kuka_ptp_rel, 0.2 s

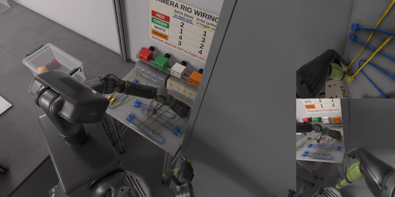R joints 54 82 -90 138 -142 21 -101, 311 -146 135, -14 61 -78, 98 22 0, 96, tips 15 -12 123, 21 106 124, 4 106 125, -13 107 122, -28 104 102. L joints 44 31 -64 79 56 -31 -57, 588 93 14, 61 7 -79, -11 99 0, 4, tips 14 -33 125, 15 -62 126, 6 -43 74, -10 -40 66, -22 -39 60. Torso joints 469. Base. Camera 61 -356 1085, 30 50 -81, 85 -53 -1

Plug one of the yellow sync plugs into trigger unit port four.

R: PTP_REL {A1 -0.04, A2 0.03, A3 0.02, A4 0.06, A5 -0.11, A6 0.02, A7 0.09}
L: PTP_REL {A1 0.42, A2 0.40, A3 0.27, A4 0.97, A5 -0.13, A6 -0.88, A7 0.61}
L: GRIP(0.5)
L: SET_thumb({thumb_x 0.4, thumb_y -2.9, thumb_z 0.2})
L: SET_index({index_x 1.0, index_y 5.5, index_z -0.1})
